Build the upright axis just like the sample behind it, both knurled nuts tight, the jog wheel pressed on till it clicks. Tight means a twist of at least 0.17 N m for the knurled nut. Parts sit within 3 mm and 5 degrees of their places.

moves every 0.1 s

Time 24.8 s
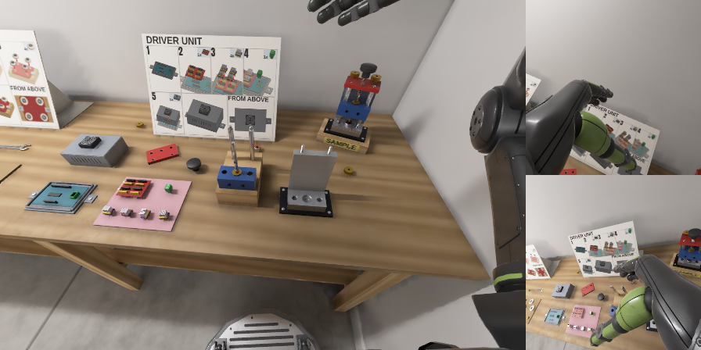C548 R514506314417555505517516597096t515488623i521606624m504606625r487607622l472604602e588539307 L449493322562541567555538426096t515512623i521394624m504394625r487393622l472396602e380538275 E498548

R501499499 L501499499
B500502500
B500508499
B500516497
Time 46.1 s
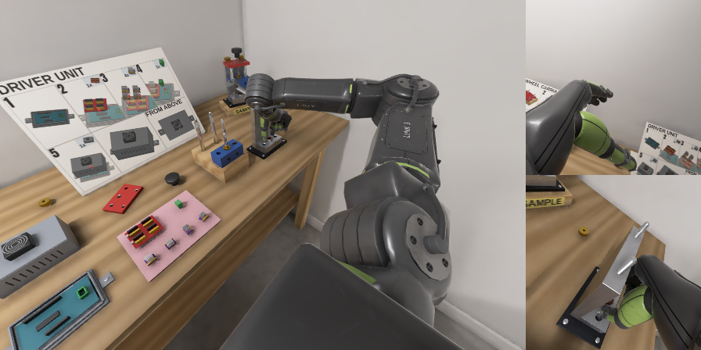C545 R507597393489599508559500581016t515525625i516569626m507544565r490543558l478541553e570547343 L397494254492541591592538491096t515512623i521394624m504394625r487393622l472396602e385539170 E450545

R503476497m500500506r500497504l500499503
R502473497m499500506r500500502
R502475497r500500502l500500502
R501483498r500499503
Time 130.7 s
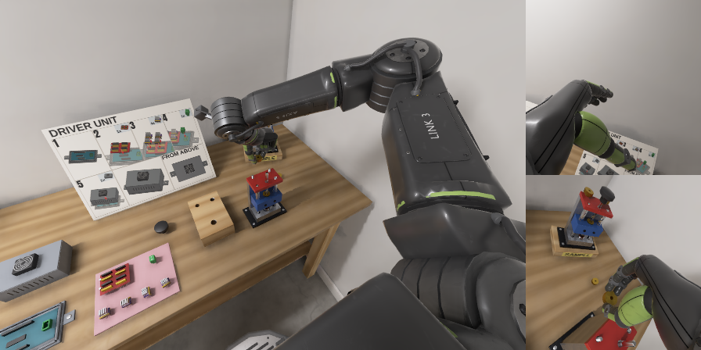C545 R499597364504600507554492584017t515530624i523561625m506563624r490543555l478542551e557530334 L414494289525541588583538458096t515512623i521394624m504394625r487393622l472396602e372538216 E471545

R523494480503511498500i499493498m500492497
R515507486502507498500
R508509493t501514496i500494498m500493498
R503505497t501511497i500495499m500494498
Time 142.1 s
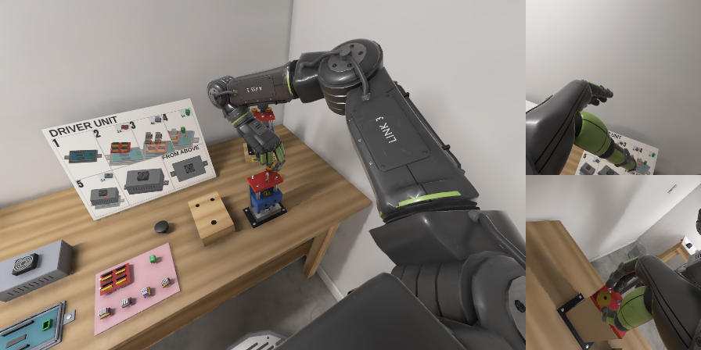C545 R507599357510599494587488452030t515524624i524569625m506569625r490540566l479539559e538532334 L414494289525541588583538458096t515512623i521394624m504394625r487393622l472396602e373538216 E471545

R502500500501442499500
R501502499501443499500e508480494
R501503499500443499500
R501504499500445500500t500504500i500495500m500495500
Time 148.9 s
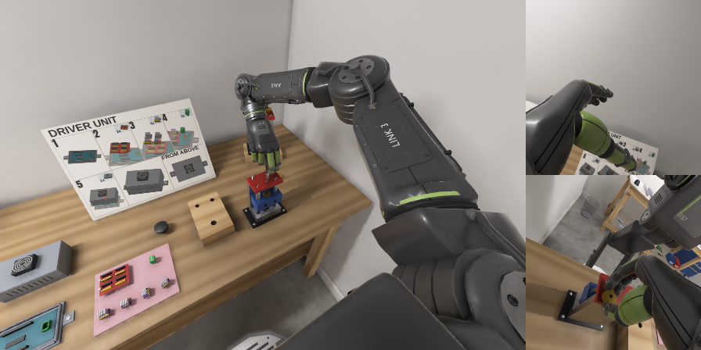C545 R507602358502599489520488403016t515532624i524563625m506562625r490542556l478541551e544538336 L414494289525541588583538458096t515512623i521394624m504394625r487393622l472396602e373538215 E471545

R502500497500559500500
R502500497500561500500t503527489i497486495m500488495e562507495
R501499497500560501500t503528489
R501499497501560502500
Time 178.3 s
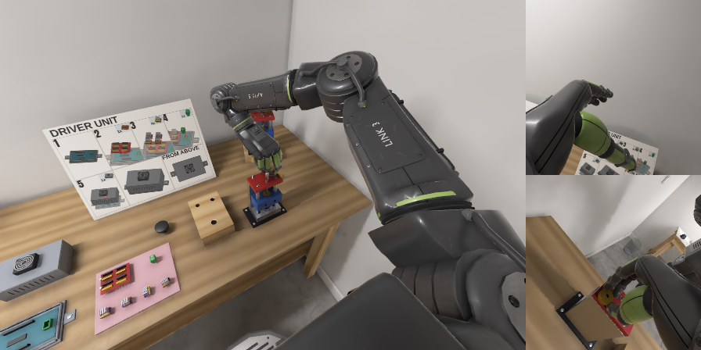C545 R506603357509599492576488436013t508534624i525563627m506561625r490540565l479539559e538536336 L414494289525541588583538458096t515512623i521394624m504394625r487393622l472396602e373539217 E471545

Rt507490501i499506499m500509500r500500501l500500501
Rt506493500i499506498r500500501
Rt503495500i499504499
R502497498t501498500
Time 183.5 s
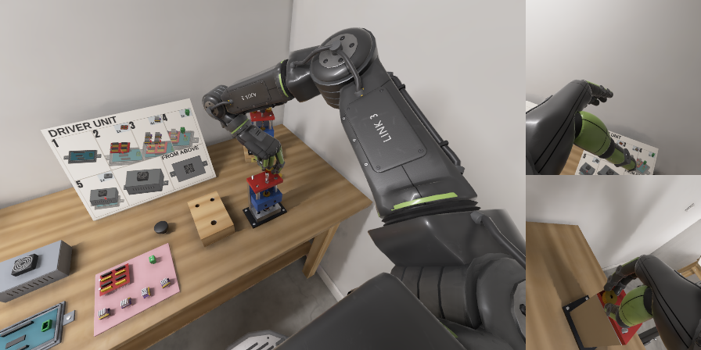C545 R507603358511599495590488458015t511532624i525561625m506563625r490543556l478542551e534528332 L414494289525541588583538458096t515512623i521394624m504394625r487393622l472396602e373538216 E471545

Rt509523492i497490496m499486494
Rt509522492m500488495
R501500498500502500500i496488496m501490496
R501500499500507500500t508525490i496486495m500489495
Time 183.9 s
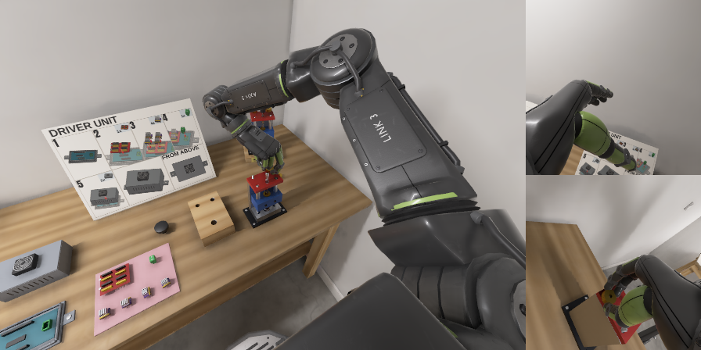C545 R507603357511599495589488456015t513532624i525563625m506561625r490543556l478542551e534528332 L414494289525541588583538458096t515512623i521394624m504394625r487393622l472396602e373538216 E471545

R501499499500510501500t508527489i496485494m500488494
R502499499500508500500t509528489i497483494
hold
Rt509529488i497482493m500489495
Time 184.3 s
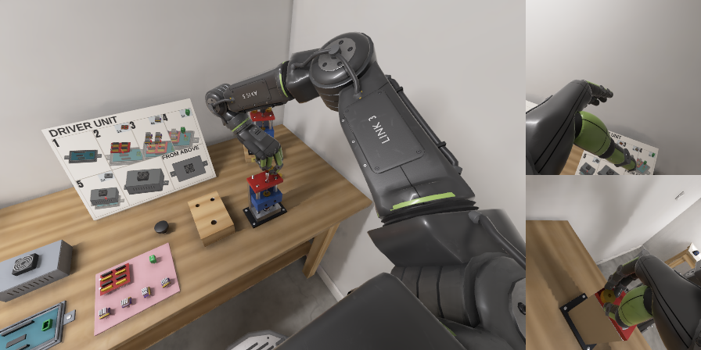C545 R506603357511599493585488448014t513532624i524563625m506560624r490543556l478542551e534530333 L414494289525541588583538458096t515512623i521394624m504394625r487393622l472396602e373538216 E471545

hold
R502500500500501500500t510528488
R502500500500506500500
R502499500500510500500
R502499500500508500500t510527489
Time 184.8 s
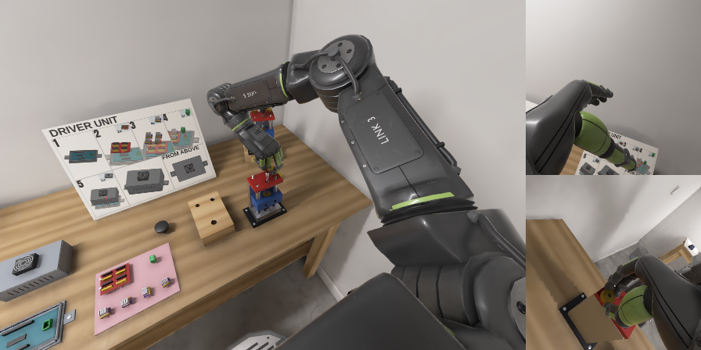C545 R506603357510599493581487442014t513533624i524563625m506560624r490543556l478542551e535531333 L414494289525541588583538458096t515512623i521394624m504394625r487393622l472396602e373538216 E471545

hold
hold
R502499500501509500500t511526490i497483494m499490496
R502499500500515500500
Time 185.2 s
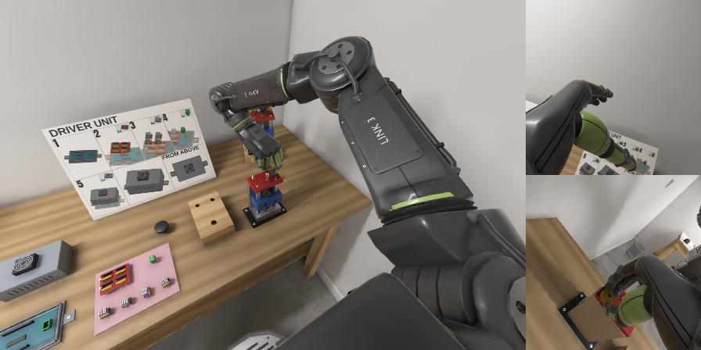C545 R506603357510599493576488437014t512532624i524563625m506560624r490543556l478542551e535531334 L414494289525541588583538458096t515512623i521394624m504394625r487393622l472396602e373538216 E471545

R502500500500511500500
Rt512524490m500493497
Rt513523491i496484494m500494497
Rt513522492m500495498
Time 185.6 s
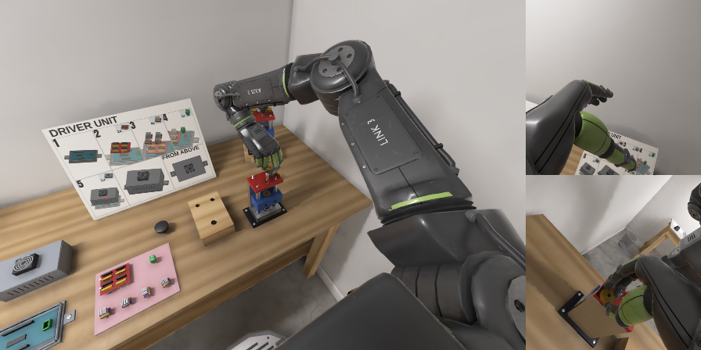C545 R506603357509599492570488430013t512533623i525564626m506558624r490543556l478542551e535532334 L414494289525541588583538458096t515512623i521394624m504394625r487393622l472396602e373538216 E471545

Rt510516495i497488496m500496499
R503499500t503506499i499495499m500499500
R503498500t500499500i501500500m500501500
Rt500497500i501503500m500503500
Rt501496500i500505500m500505500
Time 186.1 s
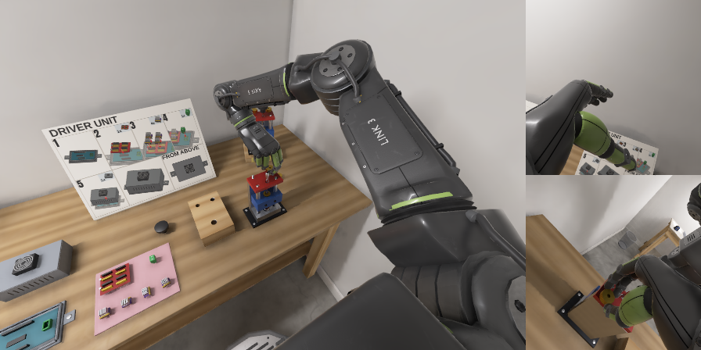C545 R506602357509599492570488430018t511530624i525565626m506560625r490543556l478542551e535532334 L414494289525541588583538458096t515512623i521394624m504394625r487393622l472396602e373538216 E471545

Rt502494500i499506500m500509500r500499502l501498502
Rt503494500i499502500m500509500r500498506l500499503
R501495499t502497500m500505500r500499504l501498506
R501489499r500499503l500500504
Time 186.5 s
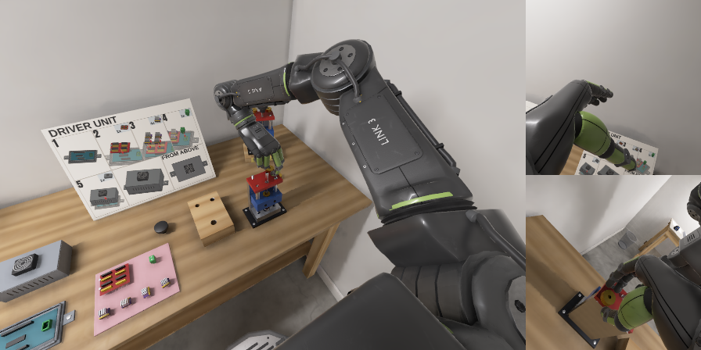C545 R506602357509599492570488429031t514524624i524570626m506570625r490541561l478540555e535532334 L414494289525541588583538458096t515512623i521394624m504394625r487393622l472396602e373538216 E471545

R501482499500500501500r500500502l500500502e499490497
R501478499l500500502
R501475499r500500502
R501477499r500500502e497488495
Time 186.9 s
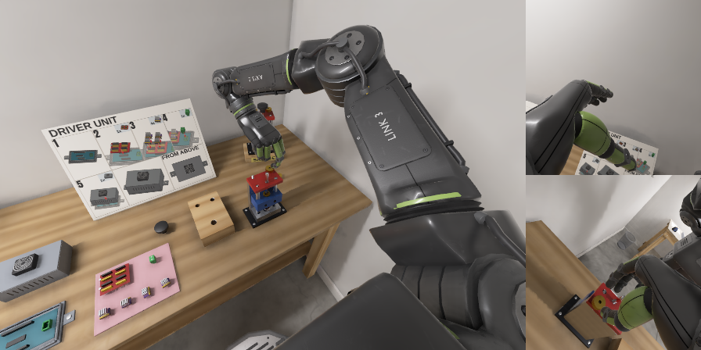C545 R506593358508599492570488430031t514524624i524569626m506570625r490541563l478540558e536527332 L414494289525541588583538458096t515512623i521394624m504394625r487393622l472396602e373538216 E471545

R501485499r500500502l501500501e495491496
Rr500500502
Rm501499501l500500501
Rl500499501
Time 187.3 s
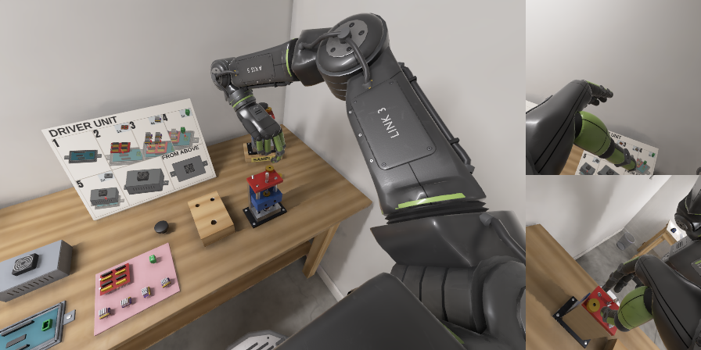C545 R506590357508599491570488430030t514524624i524569626m506569625r490541565l479540559e536524331 L414494289525541588583538458096t515512623i521394624m504394625r487393622l472396602e373538216 E471545

R503499501500499500500t501494500i500507499m500506500
R511496510500489500500t501491501i500509500m500509500e496497499
R518498521500478500500e497496498
R515515529500474500500t500496500m500504500
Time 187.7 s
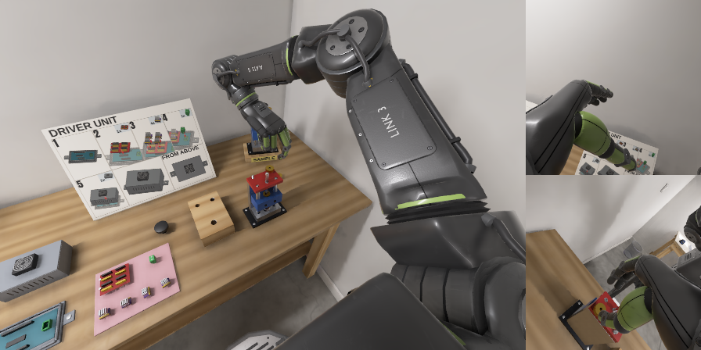C545 R510589362509599493580488441046t515517625i524577626m506577625r490541565l479539560e535523331 L414494289525541588583538458096t515512623i521394624m504394625r487393622l472396602e373538216 E471545

R509535532500475500500
R504546533500477499500e489536509
R502548533501477499500e491541510
R502549532501477500500e494540507
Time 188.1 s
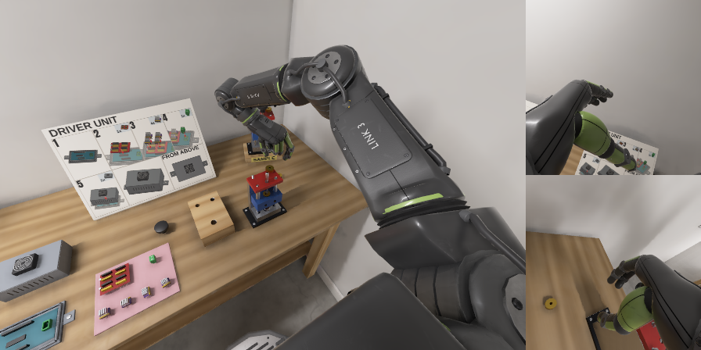C545 R513606376512599496595487473048t515515624i524578626m506578625r490541565l479539560e531536334 L414494289525541588583538458096t515512623i521394624m504394625r487393622l472396602e373538216 E471545

R503547531501477501500e494539506
R503548530501477500500e493540503
R503545528501479500500e495541502
R502528518501487500500e497528499
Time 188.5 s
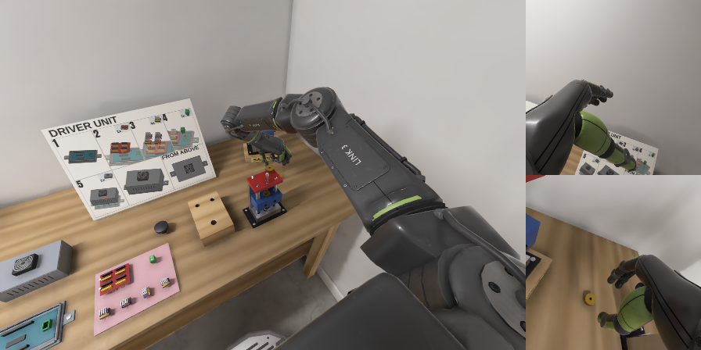C545 R514626390513599500599487505048t515515624i524578626m506578625r490541565l479539560e529552336 L414494289525541588583538458096t515512623i521394624m504394625r487393622l472396602e373538216 E471545

R502510506501495500500
hold
hold
R501499499
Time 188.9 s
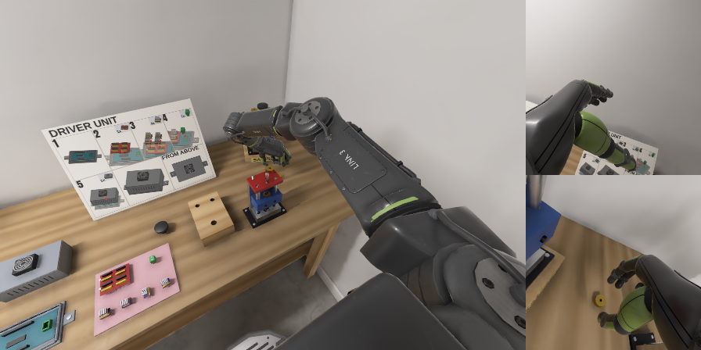C545 R514629392513599501599487509048t515515624i524578626m506578625r490541565l479539560e529555336 L414494289525541588583538458096t515512623i521394624m504394625r487393622l472396602e373539216 E471545

hold
R504508498
R510522495500500501500
R513528495t500506500i500494500m500495500
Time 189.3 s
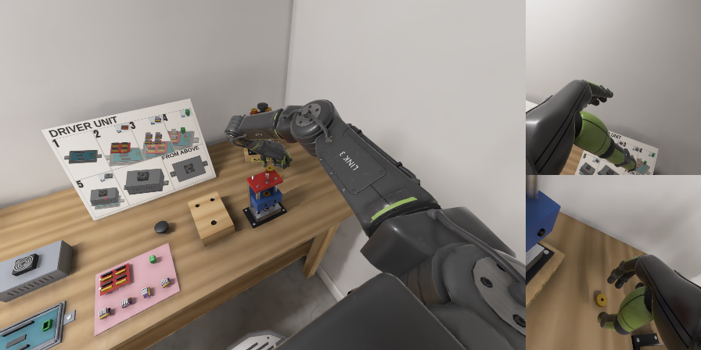C545 R515634391512599501599488509048t515515624i524578626m506578625r490541565l479539560e531557336 L414494289525541588583538458096t515512623i521394624m504394625r487393622l472396602e373539216 E471545

R509524497
R504518499t500502500i499498500m500499500
R502513499t500509499i499495499m500496499r500500499l500501499
R502507499t500499500i500499500m500499500r500499501l501500500
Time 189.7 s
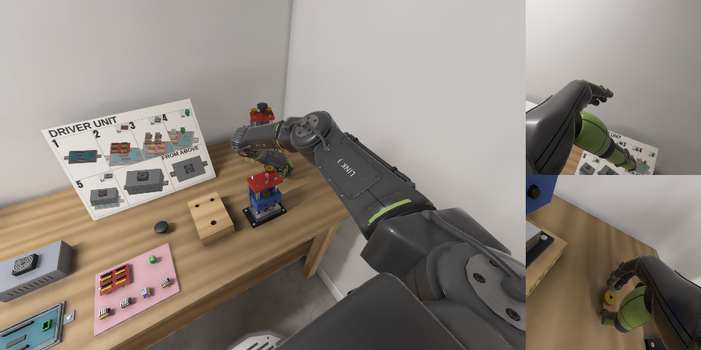C545 R517642391512599501599488509038t515521624i523573626m506574625r490541565l478539560e530562336 L414494289525541588583538458096t515512623i521394624m504394625r487393622l472396602e372539216 E471545

Rt501507499i500496499m500496499r500500499l500500499
R503503499t500498500i500502500m500500501r500500501l500500501
hold
Rt500497501
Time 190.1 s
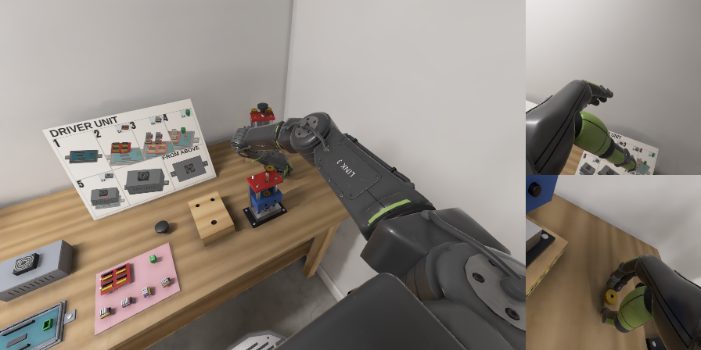C545 R518643391511599502599489509035t515522624i523572625m506572626r490540566l478539560e530563336 L414494289525541588583538458096t515512623i521394624m504394625r487393622l472396602e373539216 E471545

R502502499
R502500499
R502499499t500510500i500489500m500487499
Rt500511500
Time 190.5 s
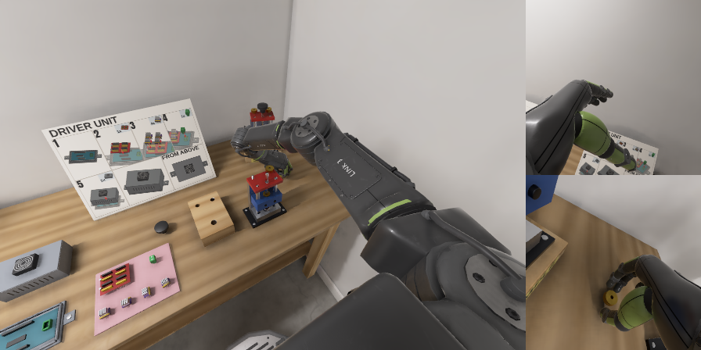C545 R518642391511599501599488509026t515526624i524567626m506566626r490540566l478539560e530562336 L414494289525541588583538458096t515512623i521394624m504394625r487393622l472396602e373539216 E471545

Rt500512500i500488500m500488500
Rt501502499i500500499m500499499l501500499
Rt501509497i499499499m500496497r500500498l501500497
Rt502516494i499496497m499493495r500500497
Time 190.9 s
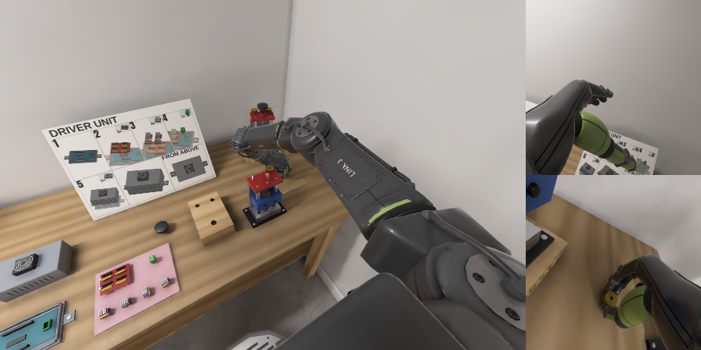C545 R518642391512599501599488509019t515530624i523563625m507564625r490540565l479539558e530562336 L414494289525541588583538458096t515512623i521394624m504394625r487393622l472396602e373539216 E471545

Rt501516495i499494498m499492496r500500497l501500497
Rt501516495i499492498m499490496r500500497l501500497
R501496499t499509498i499496500m500492498r500500497
R501492499i500496499r500500497l500500498
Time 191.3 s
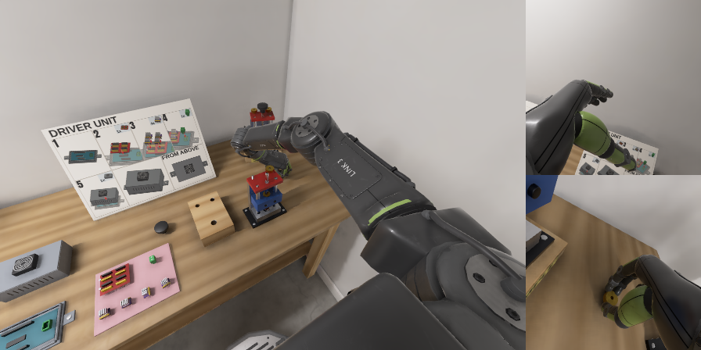C545 R518642391512599501599488509017t516530624i523561625m506563625r490540561l480539555e531562336 L414494289525541588583538458096t515512623i521394624m504394625r487393622l472396602e373539216 E471545

R501490499r500500497l500500498
R501490499t499511497l500500498
R501486499i499498499r500501497l500501498
R501479499
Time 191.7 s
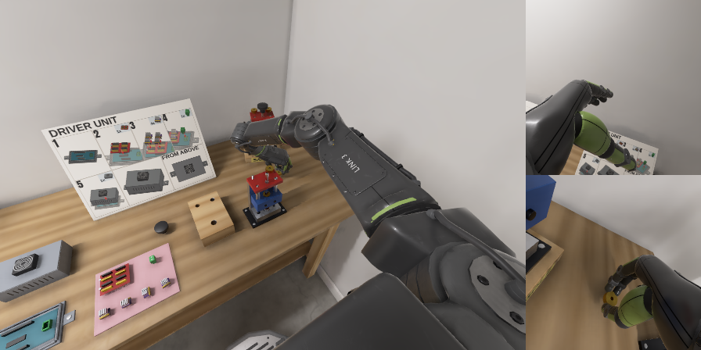C545 R518637391512599501599488509018t515529624i523561624m506563626r491541558l479540552e532559336 L414494289525541588583538458096t515512623i521394624m504394625r487393622l472396602e373538216 E471545

R501474499
R501473499r499501499l500501499
R501479499
R500489499
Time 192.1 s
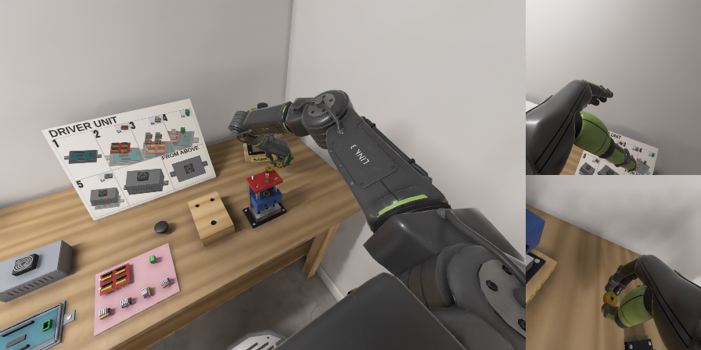C545 R518627391512599501599488509018t515529624i523561624m506563626r490542557l478541551e535552337 L414494289525541588583538458096t515512623i521394624m504394625r487393622l472396602e372539216 E471545

R501497499m500493497r500501499l500501499
hold
hold
R495480488500492500500
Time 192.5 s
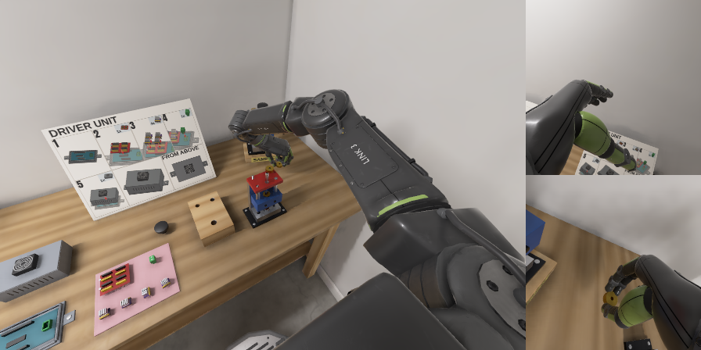C545 R518627390512599501599488510018t515529624i523561624m506563625r490542556l478542551e535552337 L414494289525541588583538458096t515512623i521394624m504394625r487393622l472396602e373539216 E471545

R489461477500484500500
R486452472500481500500t499512497m500492497r500501500
R486454472500481500500t500514495i500496499
R485455472500481500500t500516495i500495499m500491496
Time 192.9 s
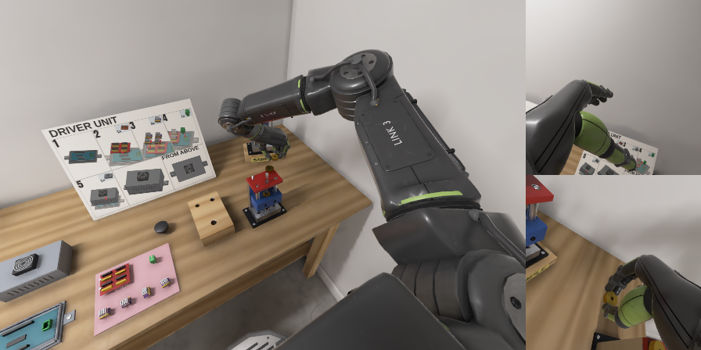C545 R511607379511599505592488537017t515530624i524561624m506563626r490543556l478542551e544536336 L414494289525541588583538458096t515512623i521394624m504394625r487393622l472396602e372539216 E471545

R484458471500481500500t500517495m499490496
R483466468499481499500t500516495m499489495
R481473465499481499500
R478483460499481500500
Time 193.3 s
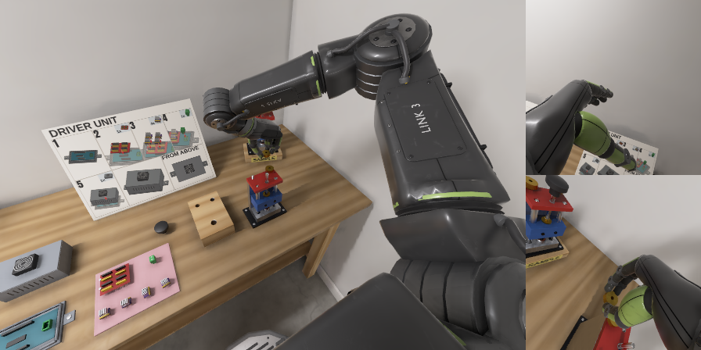C545 R503594365510599508577487562016t515531624i524560625m506563625r490543556l478542551e548524332 L414494289525541588583538458096t515512623i521394624m504394625r487393622l472396602e372539216 E471545

R477494457500482500500
R480504464500486500500
R486511474499490500500t500513496i499497499m500491496
R494510487499495500500t499511497i499498499
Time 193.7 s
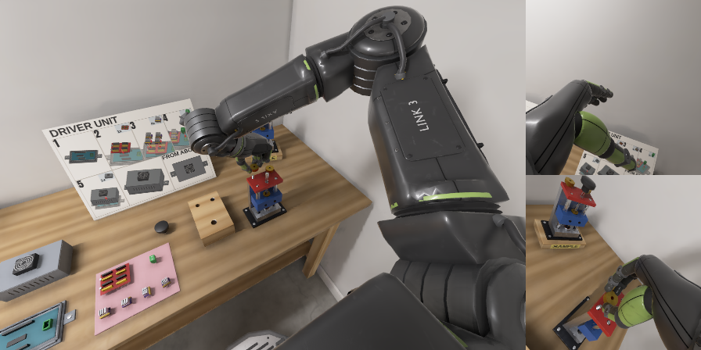C545 R495597352508599509564487576017t515530624i524560625m506563625r490543556l478542551e544522331 L414494289525541588583538458096t515512623i521394624m504394625r487393622l472396602e373539216 E471545

R499505496t499510497
R501501500
Rm500492497
hold
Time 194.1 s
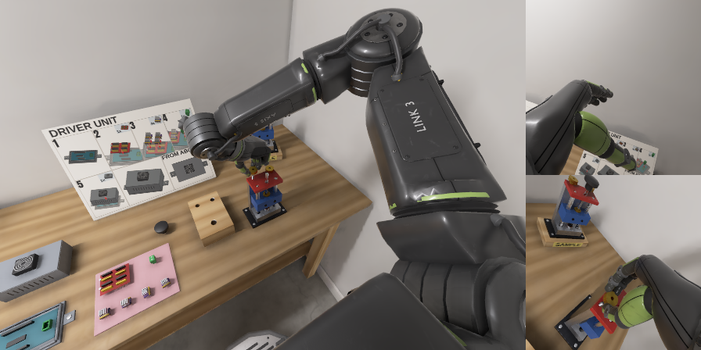C545 R494597351508599509564487576017t514530624i523560624m506563625r490543556l478542551e543523331 L414494289525541588583538458096t515512623i521394624m504394625r487393622l472396602e372539216 E471545

hold
R501503499
R501508499
R501509499
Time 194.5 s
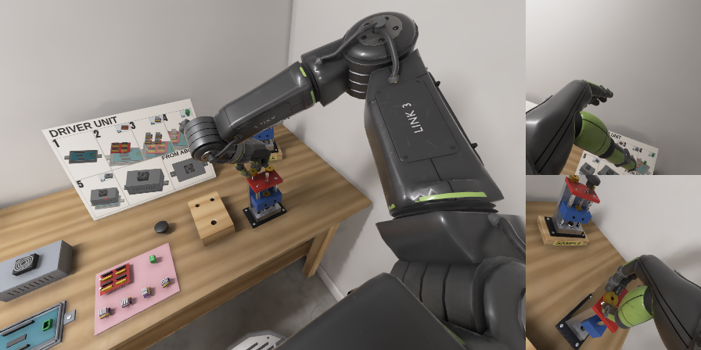C545 R494600351508599509564488576017t514530624i523560624m506563625r490543556l478542551e543524332 L414494289525541588583538458096t515512623i521394624m504394625r487393622l472396602e373539216 E471545

R501506500
R501505500
R501505499
hold
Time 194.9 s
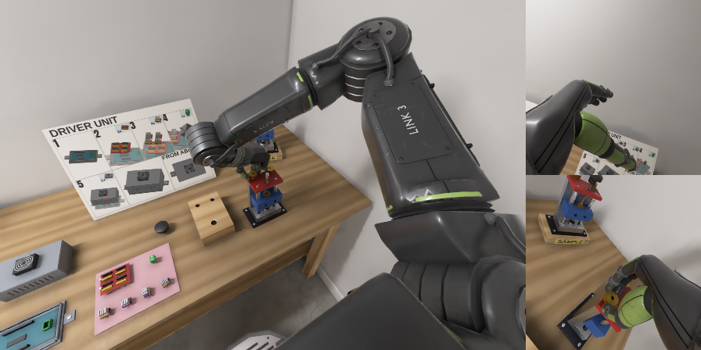C545 R494602352508599510564487576017t514530624i523561624m506563625r490543556l478542551e542525332 L414494289525541588583538458096t515512623i521394624m504394625r487393622l472396602e373539216 E471545

R502501499t500513496m500491496
Rt500514496i499496499m500490496
Rt501516495i499495498m500489495
R502501499500504501500t501519494i499493498m499487495
R503501499500524501500t502525491i498490497m499484493
R503500498499546500500t502526490e470508499
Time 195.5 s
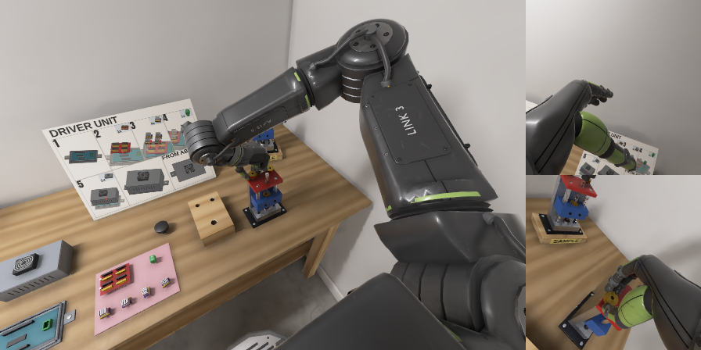C545 R494602352508599509574488566016t515530624i523560624m506563625r490543556l478542551e540526333 L414494289525541588583538458096t515512623i521394624m504394625r487393622l472396602e372539216 E471545

R502500498499558500500t502527490m499484493e466510498
R502500498500561500500
R502500498500561500500t501526490i498489496e482519502
R502500498499560501500m500483492
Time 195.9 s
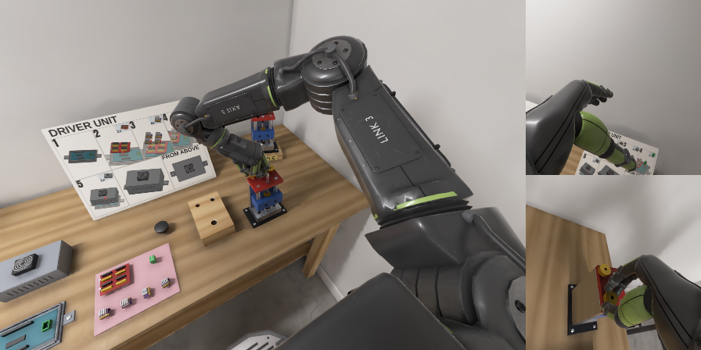C545 R495601352512599499598488486016t516531624i523561625m505563625r490543556l478542551e530531332 L414494289525541588583538458096t515512623i521394624m504394625r487393622l472396602e373538216 E471545

R502500497499561501500
R502500497499560501500
R501500497499560500500
R501500497499560501500t499526490
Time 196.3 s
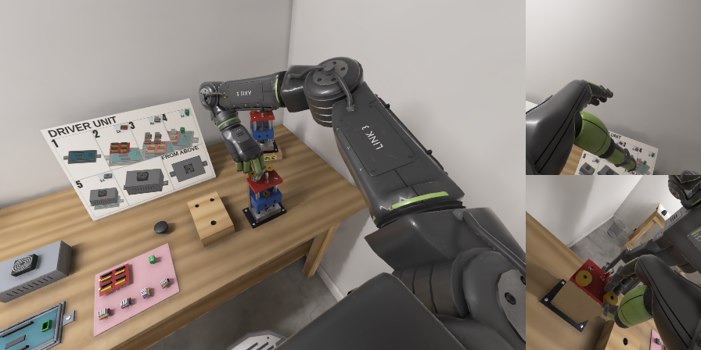C545 R495601351506599490551488415016t516531624i523560625m506563625r490543556l478542551e534539335 L414494289525541588583538458096t515512623i521394624m504394625r487393622l472396602e372538215 E471545

R501500498500561501500
R501500498500561501500
R500500498500560501500
R500500498500561501500e564492490
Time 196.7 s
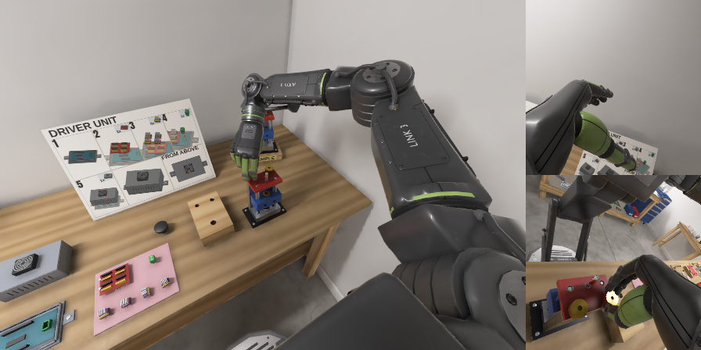C545 R495602351496599490466489406016t515531624i523560624m506563625r490543556l478542551e556539336 L414494289525541588583538458096t515512623i521394624m504394625r487393622l472396602e372539216 E471545

R500500499500560501500
R500500499500558501500e562501480
R500500500500554502500
R500500500500550502500
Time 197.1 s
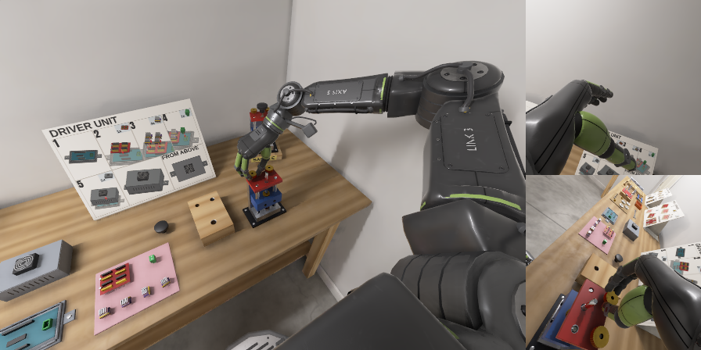C545 R494601351490599495408489463016t515531624i523560624m506563625r490543556l478542551e582537328 L413494289525541588583538458096t515512623i521394624m504394625r487393622l472396602e372539217 E471545

R500500501501541501500t499526490
R500500501501522501500
hold
hold
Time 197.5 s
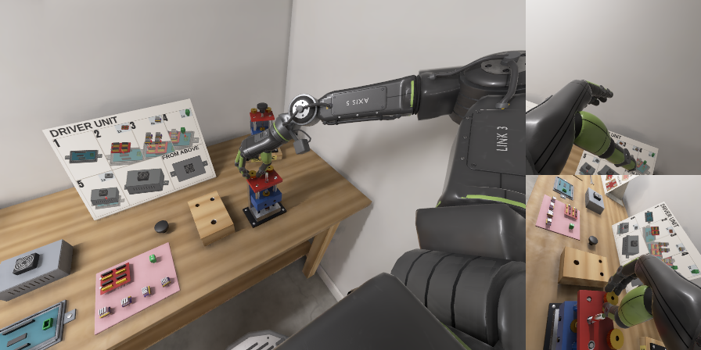C545 R494601351488599500401488499016t515531624i523560624m506563625r490543556l478542551e588532323 L413494289525541588583538458096t515512623i521394624m504394625r487393622l472396602e372539217 E471545

hold
Rt499516495i499494498m500490496
R500499502500498500500t500503500i500499500m500498500e501508502
R501497502500485500500t500498500i500502500m500502500e497517507
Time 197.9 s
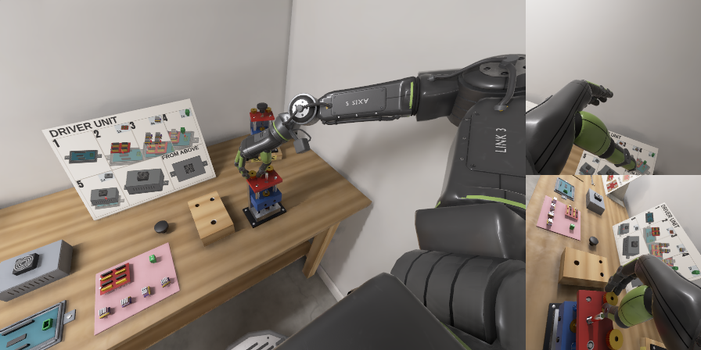C545 R494601351488599499401488496018t515529624i523561625m506563626r490543556l478542551e588534324 L413494289525541588583538458096t515512623i521394624m504394625r487393622l472396602e372539217 E471545

R501495502500470500500t500497500i500504500m500504500
R500493501500461500500t499495500i500505500m500505500r500499501l500499501
R500491500500453501500i500505500m500504500r500500503
R500491499500446501500r500499504l501498505
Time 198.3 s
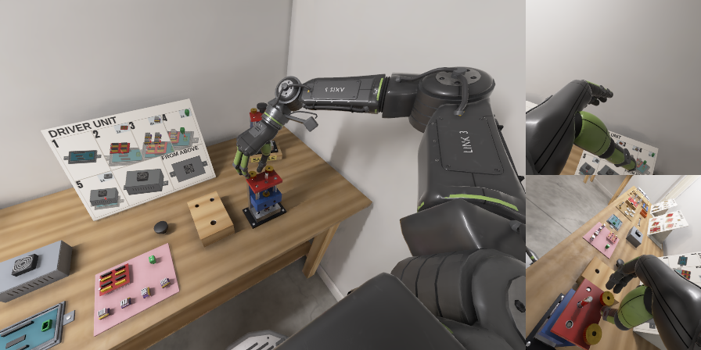C545 R495599351490599493421488439028t515525624i523567625m506569626r490543558l478541552e578539329 L414494289525541588583538458096t515512623i521394624m504394625r487393622l472396602e372539216 E471545

R499494498500442500500r500497504l501499504
R498497498500441500500r500498506l501499506e429502517
R498499499500441500500r500500504l500499504
R499499499500442499500r500501503l500499503
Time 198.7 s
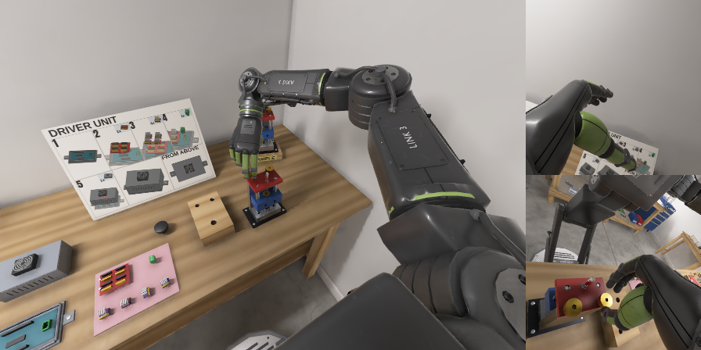C545 R495598351498599488495488401030t515524624i523568625m506569626r490541564l479539558e553541336 L414494289525541588583538458096t515512623i521394624m504394625r487393622l472396602e373538216 E471545

R499499498500441499500r500500502e441498498
R499499498501442499500t500501500l500500501e447483492
R500498498501441499500e456473487
R501498499501441499500
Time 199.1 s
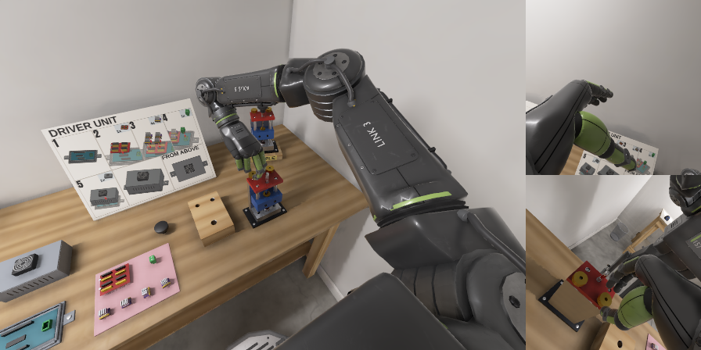C545 R495598351508599491572489431029t515525624i523568625m506569626r490540566l478539559e532535334 L414494289525541588583538458096t515512623i521394624m504394625r487393622l472396602e373538216 E471545

R501498499501442499500
R501499499501442499500e494480492
R502500499501443499500
R501502498500442499500
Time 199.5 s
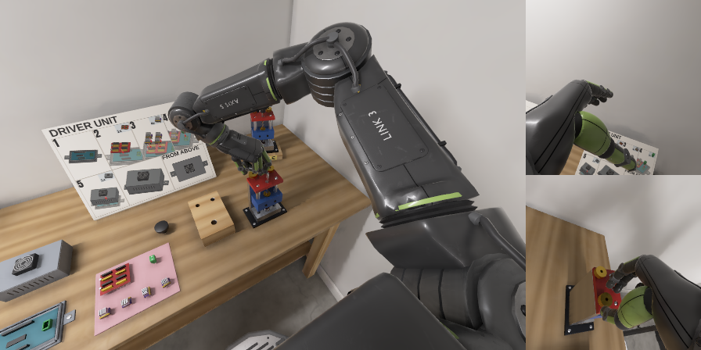C545 R495599351512599501599488510029t515525624i523568625m506569625r490540566l478539559e530526331 L414494289525541588583538458096t515512623i521394624m504394625r487393622l472396602e373538216 E471545

R501504498500442500500
R502504499500445500500t500505500i500496501m500495500
R502504499500458500500i500491501
R501504499501473500500t500505500i500495500m500494500e513494499
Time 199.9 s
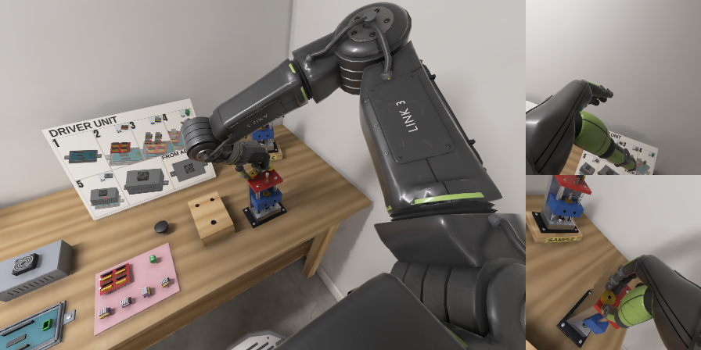C545 R494601351508599509569488572021t515529625i524564626m506565626r490540566l478539559e539521331 L414494289526541588583538458096t515512623i521394624m504394625r487393622l472396602e372538216 E471545

R501503499501487500500t500505500i500497499m500494500
Rt501506499i500495499m500497499
Rt502516495i499489497m500494497r500500498l501500498
Rt503525490i498485495m500489494r500500497
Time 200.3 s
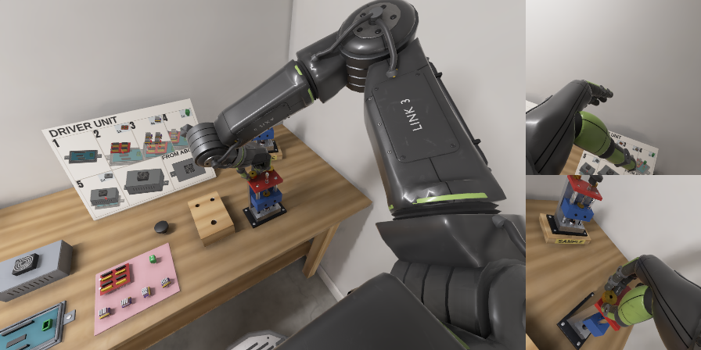C545 R494602351508599510563488577017t515531624i524562626m506563625r490540564l479539558e541520330 L414494289525541588583538458096t515512623i521394624m504394625r487393622l472396602e373539216 E471545

R501500500500504500500t503528489i497484494m499487494l501501497
R501499501500525500500t502520493i497488496m500491496r500500497
R501499501500547500500t502518493r500500497l501500498
R501500501500558500500t503520492l500500498
